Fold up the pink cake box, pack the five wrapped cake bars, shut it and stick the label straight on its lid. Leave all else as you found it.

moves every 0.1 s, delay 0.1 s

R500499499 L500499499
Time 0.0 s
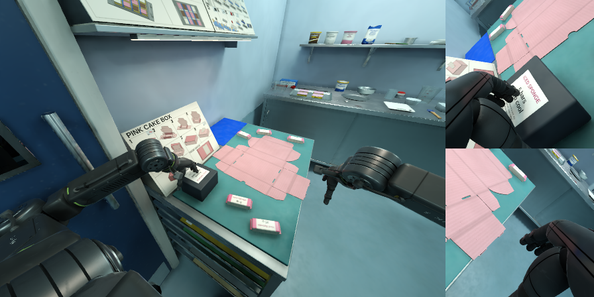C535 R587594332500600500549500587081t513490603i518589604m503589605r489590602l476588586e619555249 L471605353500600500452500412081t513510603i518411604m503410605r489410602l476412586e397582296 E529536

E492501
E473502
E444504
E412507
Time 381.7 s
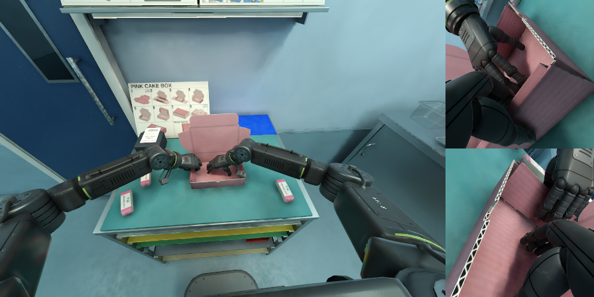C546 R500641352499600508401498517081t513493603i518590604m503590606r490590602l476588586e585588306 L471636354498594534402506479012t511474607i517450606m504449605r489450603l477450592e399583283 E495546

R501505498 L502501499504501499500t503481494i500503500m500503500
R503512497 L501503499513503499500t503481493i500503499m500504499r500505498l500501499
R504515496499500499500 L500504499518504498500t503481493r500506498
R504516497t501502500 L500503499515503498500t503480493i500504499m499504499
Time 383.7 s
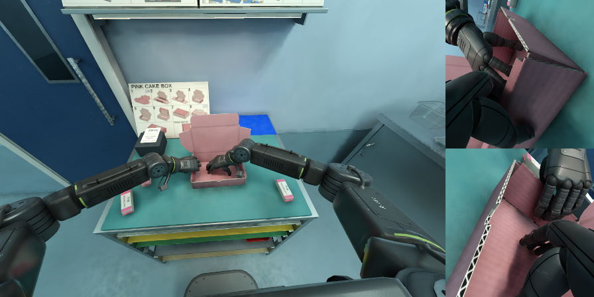C545 R500642353500600509402498517081t511492603i518587605m503592605r490590602l476588586e585588307 L471637354502587549402510485006t512471605i518453605m503452606r489451603l477450592e398585280 E495546

Lt505473489m501508497r501510495l501504499
Rm503491502
Ri501504499
Rm503490502 Lm500508496
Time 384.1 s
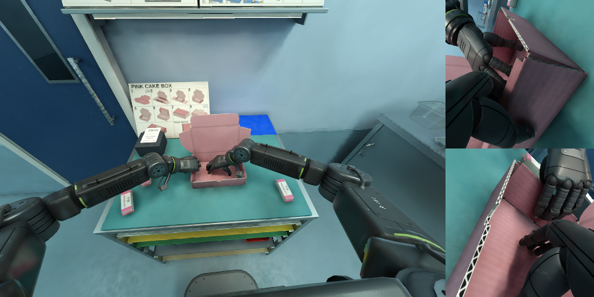C545 R500642353500600509402498517081t511492603i518587605m503592605r490590602l476588586e585588307 L471637354502587549402510485006t512471605i518453605m504452606r489452602l477451592e398585280 E495546

hold
Ri500503499m503489503 Lr502510495
Ri499501500 Lt506473488l501504500
Ri499499500 Lr501511495
Rm503488502
Lt505472488i499504499l500503499
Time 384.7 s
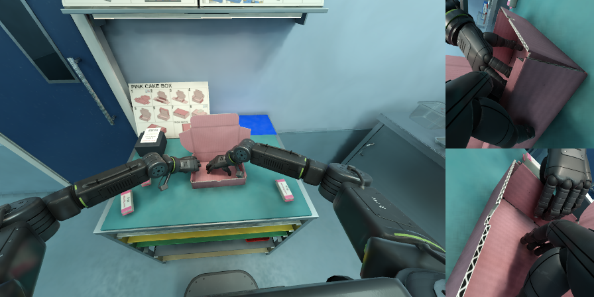C545 R500642353500600509402498517081t511492603i517589604m503592605r490590602l476588586e585588307 L471637354502587549402510485006t512471605i518453605m504452606r490452602l477451592e398585280 E495546

Rm503487502 Lm500508495
Lt505472487i499504498
hold
Ll501504499
Rm503486502
Ll501504498
Li500504499r502512494
Lt506473488
Rm503485503
hold
Rt505502500
Li500504499m500509496
Rm503484503
Rt505502501 Lm501509496l500505499
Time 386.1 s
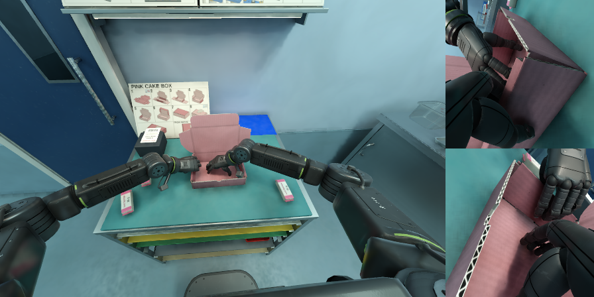C545 R500642353500600509402498517081t511492602i517589604m503591605r490590602l476588586e585588307 L471637354501587549402510485005t512471605i517453605m502452605r490452602l477451591e398585280 E495546

hold
Rm503483502
Lt505473489r501512494
Ll501505499
Rm503483502
Lr502512494
Li500503498
hold
Rm503482502
Li500503499l500505498
hold
Lt506473488
Lr502513494l500505498
hold
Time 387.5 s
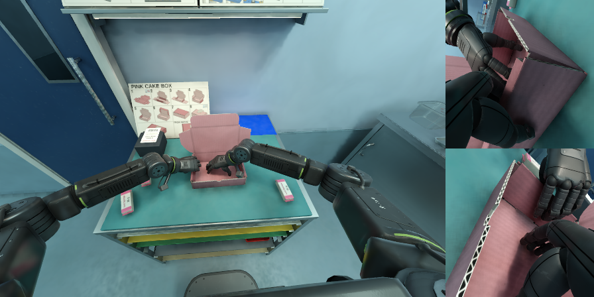C545 R500642353499600509402498517081t511491603i517589604m503591605r490590602l476588586e585588307 L471637354501587549402510485006t513471605i518453605m503453605r491452602l476451591e398585280 E495546

Rm503481502 Ll499505498
Li500503500l499506498
Lr500512494
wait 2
Lt505472488l499506499
Rm503480502 Li499502499
Ll498506498
Ll499507498
Lt505472487m500508495l499507498
Ll498507498
hold
Lm501507496l497508497
Li500501499l496508497
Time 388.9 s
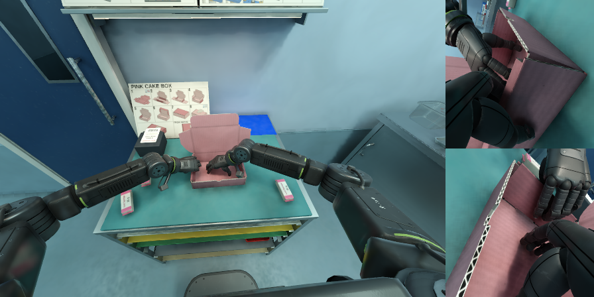C545 R500641353499600509402498517081t511492603i517589604m504589605r490590602l476588586e585588307 L471637354501587549402510486006t512472605i517453605m503453605r489453602l474452592e398585280 E495546

hold
Rm502481502 Lt506472488r502511494l495509497
Lm501507496l494509497
Lr501511494l494510497
Lt505473489l492510496
Lm501507497l492511496
Ll492511496
Rm502482502 Ll493511497
Lr502511494l492511497
Li500501500l493511497
Rm501482502 Ll492512496
Lt505474489l493512497
Ll493512497
Ll492513496
L501501501503498499500t503481494i500503499m500504498r501505498l498511498
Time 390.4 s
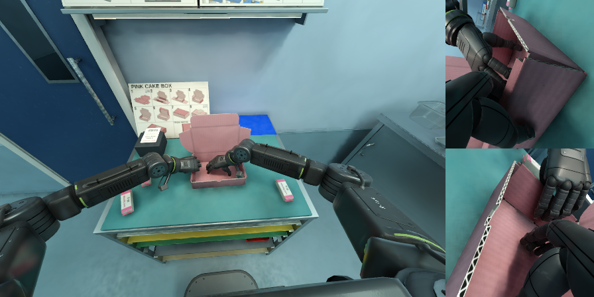C545 R500642353499600509401498517081t511492603i517589604m503589605r490590602l476588586e585588307 L471637354501587550402510485006t512472605i517453605m504453605r490453602l474452592e398585280 E495546

L501503502512498498500t503479493i500507498r500503499l502506499
L502505502522498496500t504472488i499511495m500506497
Rm502483502 L501507501525497493500t504470486i499511495l502504499
L502508501523497491500t503470487
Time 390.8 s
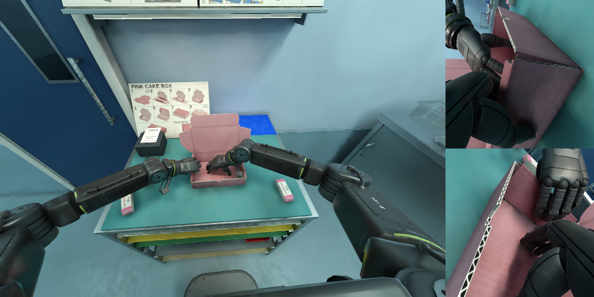C545 R500642353499600509401498517081t511492603i517589604m503589605r490590602l476588586e585588307 L471637355502580561402513486005t512472605i517455604m504453605r489452602l475451593e397587278 E495546

Rm502483503 L502509501516497491500t504471487i500509496m500506497r501505498l502507498
L503510502510498491500i500508497l502509497
Rm503483503 L503511502505499493500l503510497
L503512502503499494500
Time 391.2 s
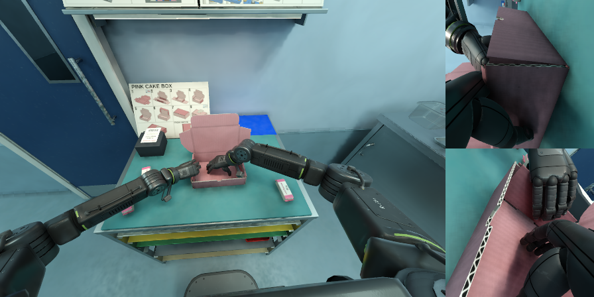C545 R500642353499600509401497517081t510492603i517589604m503589606r490590602l476588586e585588308 L471638355506568573404524486004t510472605i518457604m504454605r490451603l474448594e397595270 E495546

Rm503484502 L502512502502500496500i499508496r500505498l504509498
Li499508496
hold
L502511503
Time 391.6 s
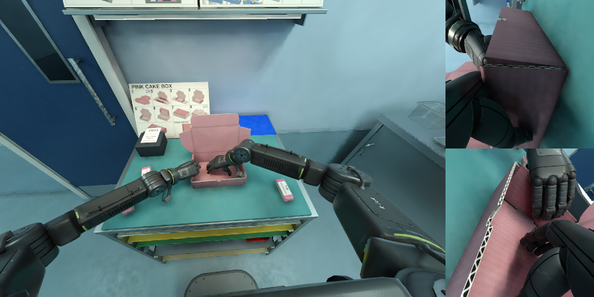C545 R500642353499600509401497517081t510492603i517589604m503589606r490590602l476588586e585589308 L471638355508568573405526486004t508473605i517458603m504454605r489451603l474447594e397595270 E495546

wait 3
Rm504484501
hold
hold
Rt507502501
hold
Rm503485502
Rm503486502
hold
Rm503487502
hold
hold
Rm503488502
Rm502488503
hold
hold
Rm502488502
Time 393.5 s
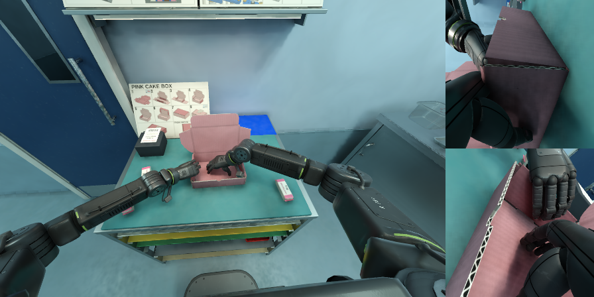C545 R500642353499600509401498517081t510493603i517589604m504589606r490590602l476588586e585588308 L471638355508568573405526485004t508473605i517458603m504454605r489451603l474447594e397595270 E495546

Rt508501500m502489502
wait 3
Rm502489502
hold
Rm502490502
Lt507471489l502507499
L502512503t503486496i500503499m500502499r500502499l501504499
Rt508501501 L502513503503500497500t500501500i500499500m500499500r500499500l501500500
L502514503l501499500
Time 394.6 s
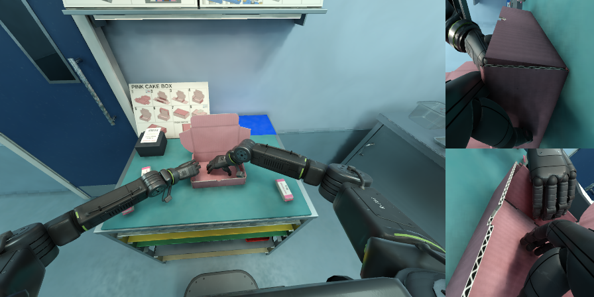C545 R500642353499600509401498517081t510493602i517589604m504589605r490590602l476588586e585588308 L471638355508568573405527485005t508474605i518458604m504454605r489451603l474447594e397595270 E495546

L502515503t501500500i500499500m500499500r500499500l501499500
Rm502491502 Li500499500m500499500l500499500
hold
L501513503
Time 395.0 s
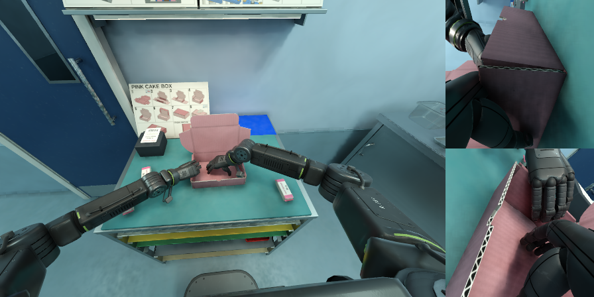C545 R500642353499600509401498517081t510493603i517589604m504589605r490590602l476588586e585588308 L472639355510568572406529485010t506477605i518456603m504453605r489450603l474445594e397596270 E495546

Lt503496499
hold
Lt504495499
Rm502492502 Lt504494499
hold
Lt504493499
Lt505493499
hold
Lt505492499
Rm502493502
Lt505491499
Lt506491499
hold
Lt506491499
Lt506490498
hold
Rm502494502
Lt507490498
Lt507489498
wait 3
Lt507488497
hold
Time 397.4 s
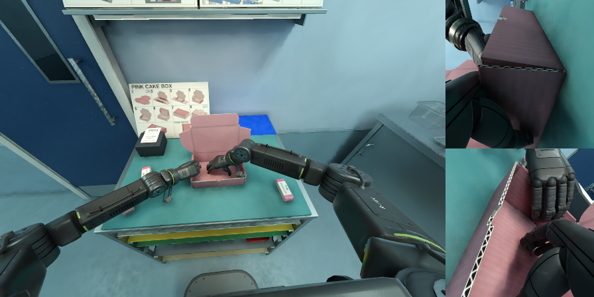C545 R500642353499600509401498517081t510493603i517589604m504589605r490590602l476588586e585588308 L472639356509569572406529485008t508475605i518456603m504453605r489450603l474445594e397596270 E495546

hold
Rm502495502 Lt507488497
Lt507487497
hold
hold
Lt508486497
hold
Rm501495502 Lt508486496
hold
Lt508485496
hold
hold
Rt509500500m502496502
hold
Lt508484496
Rt509500501
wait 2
Lt508484496
hold
Rt509500500
Lt508483495
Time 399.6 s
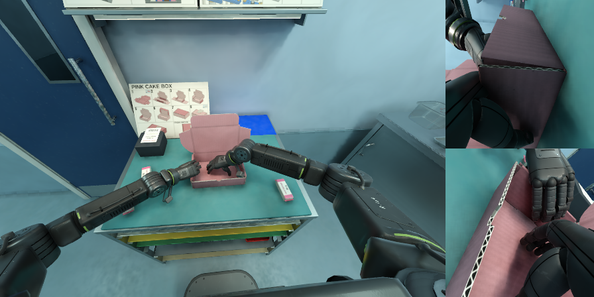C545 R500642353499600509401498517081t510493603i517589604m503590605r490590602l476588586e585588308 L472639356509569572406529484008t508475605i518456603m504453605r489449603l474445594e397596270 E495546

Rm502496501
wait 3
Rm502496502
hold
hold
Rt508500500
hold
hold
Rm502496502
hold
hold
Rt508500501
Lt508483495
hold
Lt508482495
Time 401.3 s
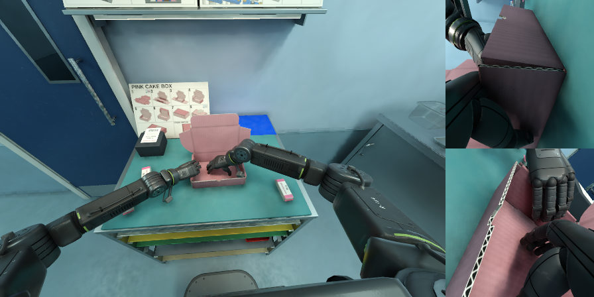C545 R500642353500600509401498517081t510493603i517589604m503589605r490590602l476588586e585588308 L472639356509568572406529484008t508475605i518456603m504453605r489449603l474445594e397596270 E495546

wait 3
Ll500501499
hold
Rm502497502 Lt508486496i500497500m500496500r500496500l500496499
L502509502t509491496i500489501m500491500r500491500l501491498
L502504502t510486495i500494501m500496500r501498500l502495498
L502498502t511491497i500491502m500493501r501495499l502495499
L502491503501502501500t511497498i500489501m500490501r501492499l501494500
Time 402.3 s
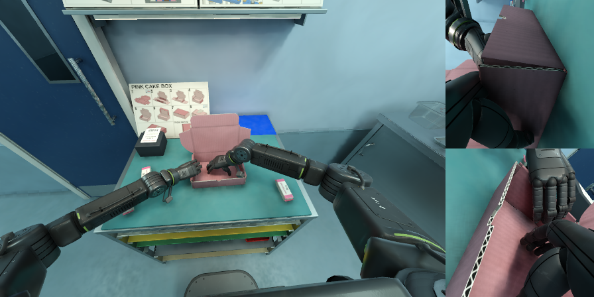C545 R500642353499600509401498517081t510493603i517589604m504589605r490590602l476588586e585588308 L472639355509568572405529484015t510475604i518449604m503446605r489443603l476439592e397596270 E495546

L504483503493502507500t510499498i500489501
R504510498 L505477503483502513500t507500498i500493500r500495500l500497500
R504486498m500498502 L505473503476501519500t503499499
R504459498 L504472502473501519500t499500500l500501500
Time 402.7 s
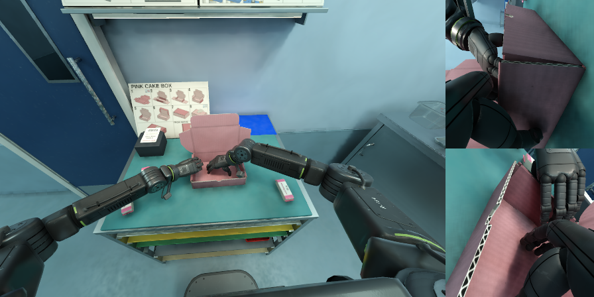C545 R501641352500600508401498517081t512493603i517589604m504590605r490590602l476588586e586588307 L472634356504575566403519484030t521479603i518437605m503437606r490436602l477433592e397588276 E495546

R504432498499501500500t502499500 L503472501472501513500t498500500
R510419495498503500500t497509502i500492501m499497499r500497500l500498501e517463508 L501472499473500506500t494505501
R528426488495508502500t495510501i500491501m499493498r500491500l500493504 L500473499474499500500t493506501
R547439483492513503500i500492501m499491498r500488500l500492504 L499471498475497497500t494507501i500498500m500498500r500498500l500498500
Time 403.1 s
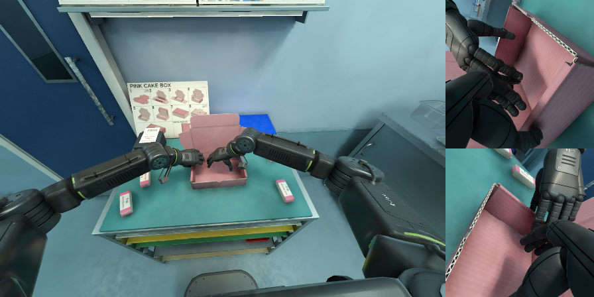C546 R502626351500600507402499518080t516494604i517587604m504586607r490589602l476588586e588581307 L472627355493590544402502481031t519480604i518437605m503436606r490436602l477434592e398580282 E495546

R566458479489518505500t498504500i500494500m500491499r500489500l500493503 L495461493480494495500t497511501i500492500m500492500r500492500l500492500
R577472476486522506500t499502500i500494500m500495500r500496500l500497501 L488452485484489494500t499512500i500489500m500489500r500489500l500490499
R583481474485524506500t500502500i500498500m500500501r500497500l500497501 L475457471484481491500
R585485472485524506500t500508500i500497501m500499500 L463468458482474488500r500496500
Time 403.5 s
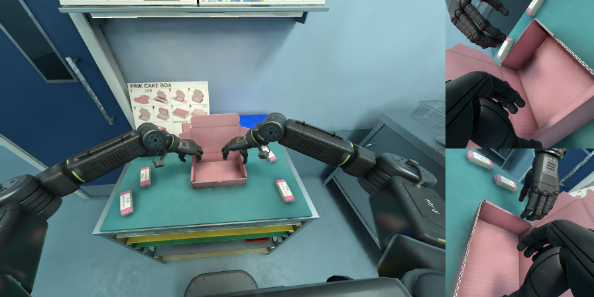C546 R522609344494600496408496538060t512504605i517576605m504576605r490577602l477579590e610572295 L470614352496598520404502473053t513493605i518428606m503428606r490427602l477426591e396572284 E495546

R585486472485524506500t500501500i500498500l500498501 L454478451479469486500
R582487473485523506500t500505500i500495500m500496499 L451484447478466485500
R571489477487520505500t500496500i501500500m500499500 L450486446477465485500
R555491482490516504500i500502500l500499500 L452487448477466486500
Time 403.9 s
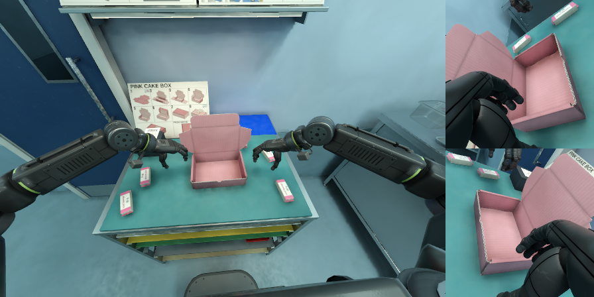C546 R548605336485597483421498561053t512508605i517572605m504574605r490575602l477577591e626564274 L456607337508600499419506442058t513496604i518426605m503425606r490425602l477424591e383568267 E495546

R535494489493511503500 L458489455480471488500
R518497494i500501500l500499500 L467491464484477490500
Rl501499501 L479495477
hold
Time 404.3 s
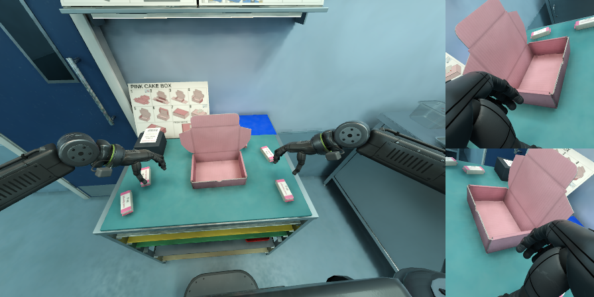C546 R558603333479595479428500569058t512504605i517575605m504575605r490575602l477576591e629560268 L445603324522596485439502421058t513496604i518426605m503425606r490425602l477424591e377563253 E495546

L496500495498497499500
Rl500501500
hold
hold
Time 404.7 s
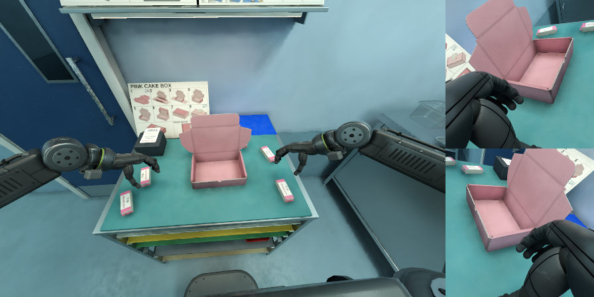C546 R559603333479595478429500570058t512504605i518575605m504575605r490575602l478575592e629559267 L443603321526595483444500417058t513496604i518426605m503425606r490425602l477424591e376561248 E495546

B501499500
B509495502
B520488505
L502501503499500500500 B528484507
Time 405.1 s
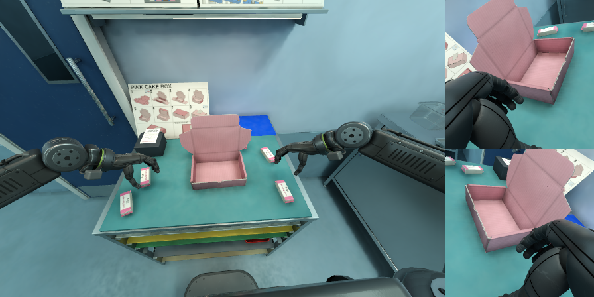C545 R559602334479595478429500570058t512504605i518575605m504575605r490575602l477576591e630560270 L443603322526595483444501417058t513496604i518426605m503425606r490425602l477424591e377561251 E495546

B525486507
B515492504
hold
hold
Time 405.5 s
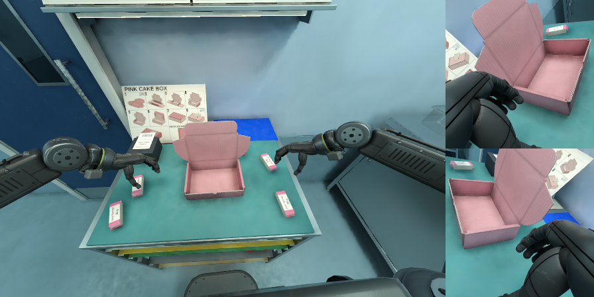C546 R559604332479595477428501570058t512504605i518575605m504575605r490575602l477576591e628559264 L443603320526595481444499417058t513496604i518426605m503425606r490425602l477424591e375560245 E495546

hold
hold
hold
hold
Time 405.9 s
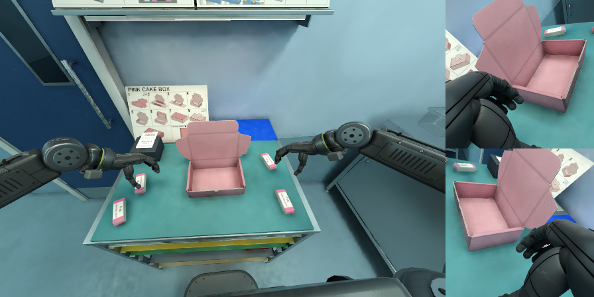C546 R559603333479595478429501570058t512504605i518575605m504575605r490575602l477576591e629560268 L443603322526595482444500417058t513496604i518426605m503425606r490425602l477424591e376561249 E495546

hold
hold
hold
hold
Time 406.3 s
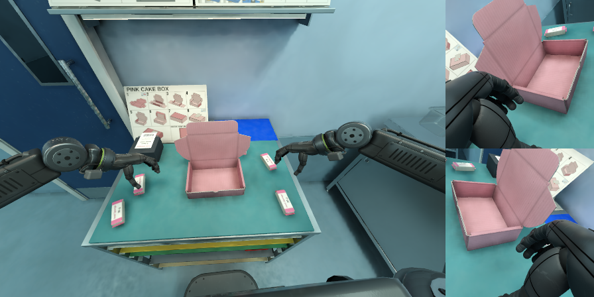C546 R559603333479595478429500570058t512504605i518575605m504575605r490575602l477576591e629559267 L443603321526595482444500417058t513496604i518426605m503425606r490425602l477424591e376561249 E495546

L500500500
hold
hold
R502507492502488500500 L481510491502509501500
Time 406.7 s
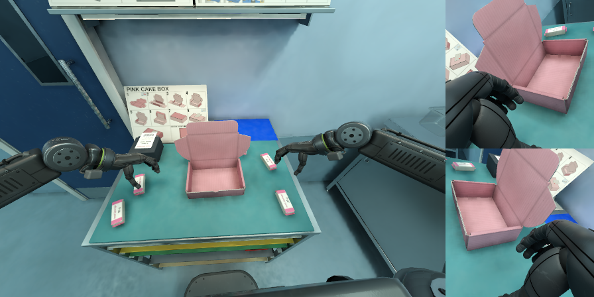C546 R559603333479595478429501570058t512504605i518575605m504575605r490575602l477576591e629559267 L443603321526595482444500417058t513496604i518426605m503425606r490425602l477424591e376561248 E495546

R504516486503477499500 L462521483504517503500
R505523481505468499500 L446530477505524504500
R506525479505464498500 L440533474506526505500
R506525479506462498500 L438534474506528505500
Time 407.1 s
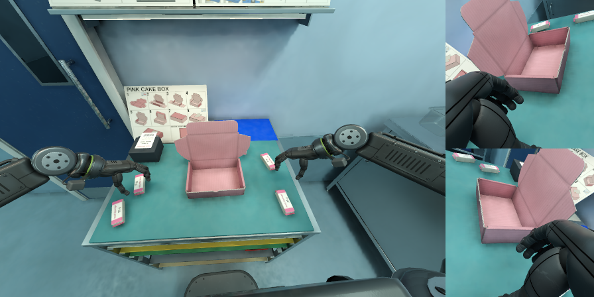C546 R561608329485596477414499551058t512504605i518575606m504575605r490575602l477576591e629560268 L431609316520596481430500428058t513496604i518426605m503425606r490425602l477424591e375559244 E495546

R507526479505462498500 L440533474506527505500
R507526479505462499500 L448529477505524504500
R507525479505463499500 L458523481504519503500
R506522481505468499500 L473514488503513503500
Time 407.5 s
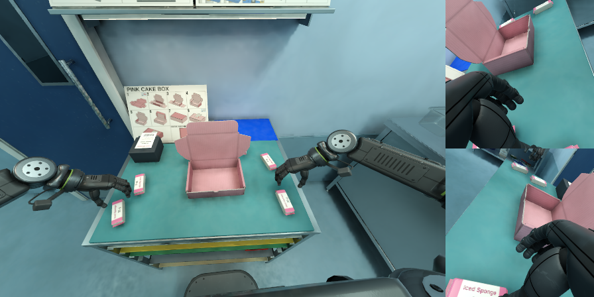C546 R563618322497598480400499507058t512504605i518575606m504575605r490575602l477576591e628565270 L412620308510598483412501452058t513496604i518426605m503425606r490425602l477424591e375557237 E495546

R505517485504474499500 L486507493
R503511490502483499500
R502506494
R501502497
